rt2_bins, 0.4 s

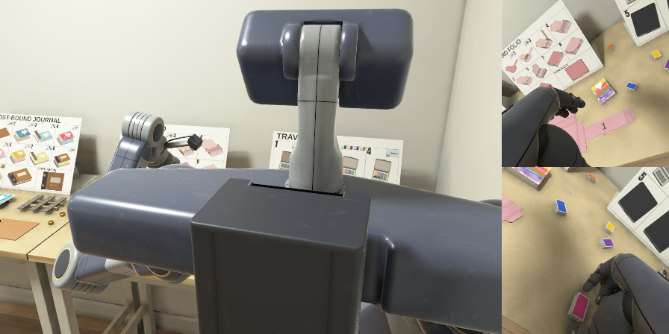R 485 240 18, 0 0 -100, 99 11 0, 29, tips 15 16 124, 15 77 125, 7 44 75, -10 40 66, -21 39 60. L 427 421 237, 0 -1 -100, -97 -25 1, 96, tips 15 12 123, 21 -106 124, 4 -106 125, -13 -107 122, -28 -104 102. Base. Camera -414 -70 695, 88 30 -37, 31 -95 -2

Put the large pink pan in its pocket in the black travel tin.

0 128 128 127 128 128 128 204 128 133 128 128 120 128 128 128 128 128 128 128 128 128 128 128 128 128 128 128 128 0 128 128 128 128 128 128 128 128 128 128 128 128 128 128 128 128 128 128
